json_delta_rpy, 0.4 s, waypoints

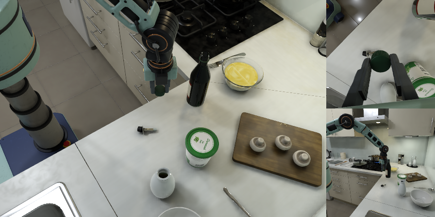R 382 -578 147, 0 0 -100, 87 -49 1, 30. Camera 95 -973 794, 34 44 -83, 82 -58 3

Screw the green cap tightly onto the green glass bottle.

{"arm": {"position": {"x": 131.3, "y": -9.0, "z": 127.2}, "rotation": {"roll": 0.1, "pitch": 0.1, "yaw": 29.7}, "grip": 0.00}}
